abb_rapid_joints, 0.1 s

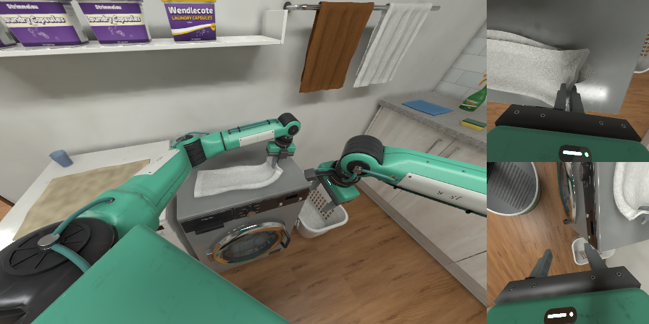R joints 94 29 -92 114 -94 80 -49, 515 -31 994, 13 14 -98, 70 69 18, 65. L joints 72 26 -70 78 70 -104 -96, 675 165 914, -6 9 -99, 59 -80 -11, 7. Torso joints 630. Head 28 42. Camera 130 39 1427, 65 35 -67, 47 -88 0
T_ROB_R: MoveAbsJ [93.7,28.9,-92.5,113.6,-94.1,79.6,-49.5], vmax, fine, tool0;
T_ROB_R: g_MoveTo 65.3;
T_ROB_L: MoveAbsJ [71.8,25.6,-69.8,77.5,70.5,-103.7,-96.2], vmax, fine, tool0;
T_ROB_L: g_MoveTo 7.5;
Set_torso [629.5];
Set_head [28.0,42.1];

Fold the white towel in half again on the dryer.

T_ROB_L: MoveAbsJ [72.2,26.8,-68.9,79.3,71.2,-104.3,-95.7], vmax, fine, tool0;
T_ROB_L: g_MoveTo 6.0;
